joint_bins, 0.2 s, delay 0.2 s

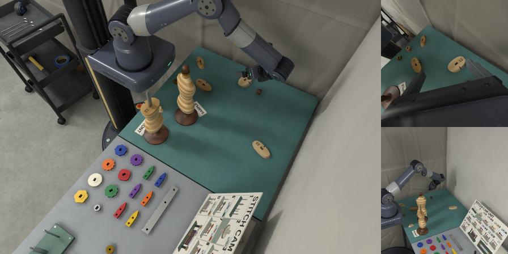R joints -14 65 57 31 92 38, 500 223 141, -59 38 -71, 55 84 -1, 102. Torso joints 590. Base. Camera 727 -592 986, -28 44 -85, 84 55 1

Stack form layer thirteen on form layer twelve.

116 148 103 119 139 118 237 128 128 128 128
